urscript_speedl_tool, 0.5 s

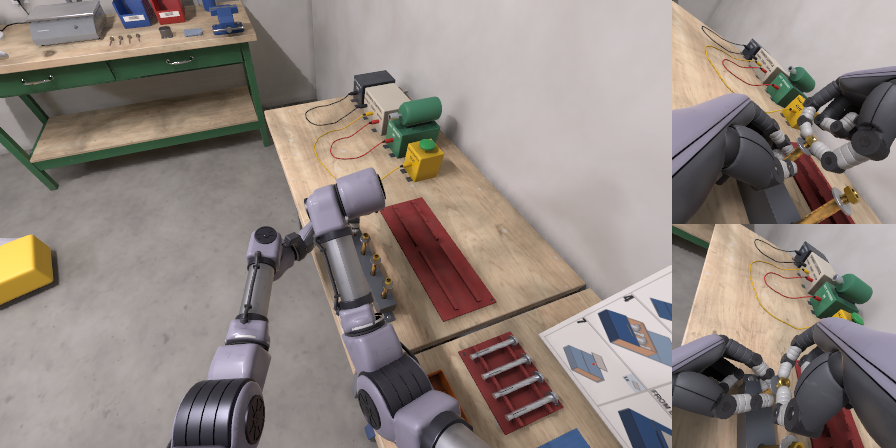R 49 558 458, -1 100 0, 21 1 98, 2, tips 14 33 108, 22 54 109, 5 45 63, -12 43 56, -28 40 51. L 42 587 455, 99 16 2, 2 1 -100, 3, tips 15 -39 124, 21 -57 125, 5 -57 125, -12 -43 55, -28 -40 51. Base. Head -16 52. Camera 1457, 0 78 62, 100 0 0

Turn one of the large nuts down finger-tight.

speedl(in_tool([0.000, -0.002, 0.000, -0.01, 0.01, 0.20]), a=5) # right
rq_move(255) # right
set_thumb([0.000, 0.000, 0.000]) # right
set_index([0.000, 0.000, 0.000]) # right
set_middle([0.000, 0.000, 0.000]) # right
set_ring([0.000, 0.000, 0.000]) # right
set_little([0.000, 0.000, 0.000]) # right
speedl(in_tool([0.000, 0.000, 0.000, 0.00, 0.00, 0.00]), a=5) # left
rq_move(255) # left
set_thumb([0.000, 0.000, 0.000]) # left
set_index([0.000, 0.000, 0.000]) # left
set_middle([0.000, 0.000, 0.000]) # left
set_ring([0.000, 0.000, 0.000]) # left
set_little([0.000, 0.000, 0.000]) # left
set_base([0.000, 0.000, 0.000])
set_head([0.00, 0.00])
